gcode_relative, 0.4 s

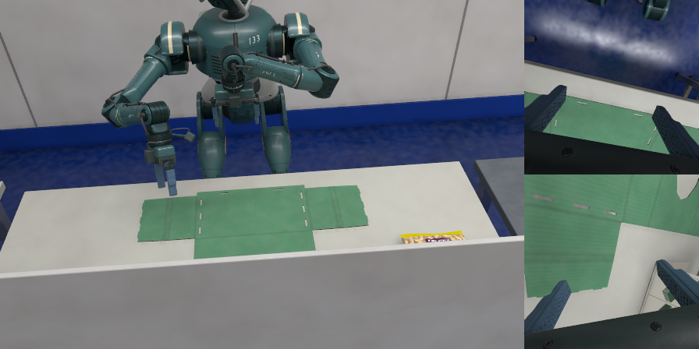R 627 -224 131, 48 4 -88, 80 39 45, 110. L 416 -15 190, 0 0 -100, 0 100 0, 110. Base. Camera 1738 3 1123, -75 3 -66, 7 100 -4

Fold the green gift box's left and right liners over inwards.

T1 G91 G1 X6.7 Y22.8 Z13.4 A-0.7 B-1.2 C-2.7 S110.0
